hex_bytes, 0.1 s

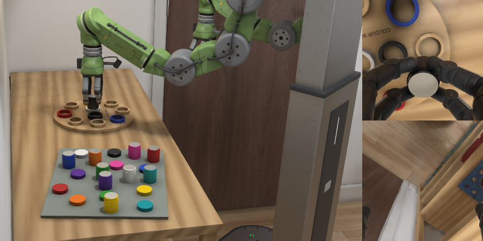R 118 662 2167, 0 100 0, -60 0 -80, 126, tips 18 -74 147, 18 74 147, -18 74 147, -18 -74 147. L -249 703 1822, 0 100 0, 1 0 -100, 9, tips 20 11 144, 18 -13 145, -18 -13 145, -18 14 145. Base. Camera 802, 2 39 92, 100 -5 0

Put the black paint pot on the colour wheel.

7FD7FC8028008008000008008008008008008008008008008008008007F6753858800800800FFF800800800800800800800800800800800800800800800
